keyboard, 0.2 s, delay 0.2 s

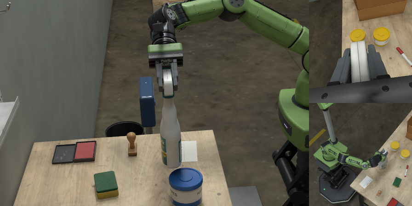R -2 604 1248, 3 53 -85, -100 0 -3, 28. Camera 964, -3 47 88, 100 6 0

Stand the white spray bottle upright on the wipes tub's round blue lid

> d11 f4 s17 x28
